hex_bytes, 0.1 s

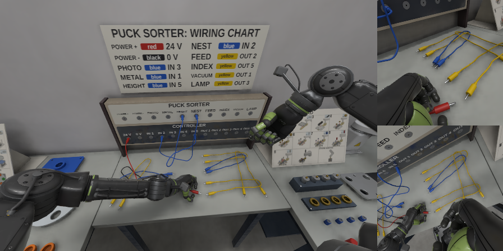R 186 275 313, -82 49 -29, 31 82 48, 14, tips 17 27 106, 17 67 108, 7 43 74, -10 40 66, -21 40 59. L 29 606 308, 50 85 -17, -31 0 -95, 13, tips 17 -27 107, 17 -67 108, 6 -43 74, -10 -40 66, -21 -39 60. Base. Head -17 36. Camera 604, 0 59 81, 100 0 0

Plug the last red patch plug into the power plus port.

800800800800800800DB2800800800800800800800800800800800800800800800800800800800800800DB6800800800800800800800800800800800800800800800800800800800800
